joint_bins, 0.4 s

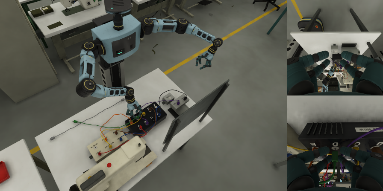R joints 87 39 -125 115 34 -59 12, 471 -146 95, 51 -1 -86, 1 100 0, 20, tips 19 -19 109, 19 18 108, -19 13 129, -19 -14 130. L joints 79 69 -81 52 -64 95 -17, 480 488 254, 0 -50 -87, 100 -1 1, 24, tips 19 20 109, 19 -20 109, -19 -21 131, -19 21 131. Torso joints 795. Base. Camera 954 -541 1306, -41 38 -83, 61 79 6

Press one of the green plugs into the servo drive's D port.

127 127 128 128 126 128 129 47 128 128 128 128 128 128 128 128 128 128 128 128 128 128 128 128 128 128 128 53 128 128 128 128 128 128 128 128 128 128 128 128 128 128 128 128
